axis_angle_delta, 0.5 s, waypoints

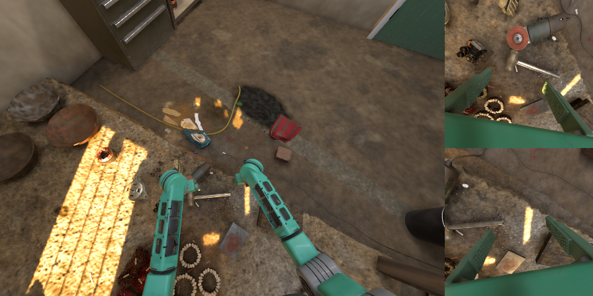R 367 -168 187, 0 0 -100, 0 -100 0, 104. L 384 134 246, 0 0 -100, -5 -100 0, 104. Camera 254 -14 1067, 35 -9 -93, -25 -97 0

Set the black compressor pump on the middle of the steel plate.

right position: -0.1 0.1 0.0
left position: -1.3 16.2 -8.6; rotation: 0.01 -0.01 -1.00 25.1; gripper: 8.3
